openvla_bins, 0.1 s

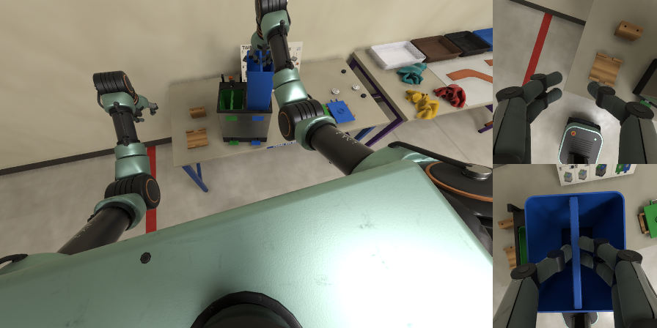R 59 -420 671, -2 1 100, 100 1 2, 4, tips 0 -10 145, 12 11 145, -12 11 146. L -423 -208 693, -22 6 97, 87 -43 22, 31, tips 0 25 146, 12 -23 147, -12 -24 147. Base. Camera 922, 0 -41 -91

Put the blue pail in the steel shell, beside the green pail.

127 132 137 128 128 128 0 128 128 128 128 128 128 128 128 128 128 128 128 128 128 128 63 128 128 128 128 128 128 128 128 128 128 128 128
